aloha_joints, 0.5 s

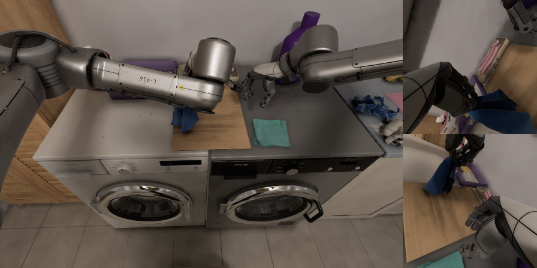R joints 97 69 -108 119 70 -29 40, 640 -178 137, 0 0 -100, 73 68 0, 40, tips 14 23 134, 25 79 135, 7 79 135, -11 79 132. L joints 86 33 -83 113 35 -104 80, 662 29 188, 27 43 -86, -96 15 -23, 0, tips 18 -47 132, 25 -61 135, 6 -58 134, -11 -54 131. Torso joints 702. Base. Head 0 49. Camera 134 -1 547, 66 0 -76, 0 -100 0
[1.493, 0.582, -1.447, 1.980, 0.604, -1.820, 1.395, 0.00, 0.018, -0.047, 0.132, 0.025, -0.061, 0.135, 0.006, -0.058, 0.134, -0.011, -0.054, 0.131, 1.700, 1.213, -1.877, 2.076, 1.223, -0.507, 0.692, 0.38, 0.014, 0.023, 0.134, 0.025, 0.079, 0.135, 0.007, 0.079, 0.135, -0.011, 0.079, 0.132, 0.702, 0.000, 0.000, 0.000, 0.000, 0.851]

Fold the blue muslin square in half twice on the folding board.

[1.430, 0.612, -1.357, 2.010, 0.605, -1.756, 1.513, 0.00, 0.019, -0.061, 0.127, 0.023, -0.049, 0.131, 0.006, -0.055, 0.133, -0.011, -0.055, 0.131, 1.697, 1.212, -1.877, 2.075, 1.219, -0.506, 0.694, 0.39, 0.014, 0.023, 0.134, 0.025, 0.079, 0.136, 0.007, 0.079, 0.135, -0.011, 0.079, 0.132, 0.703, 0.000, 0.000, 0.000, 0.001, 0.852]
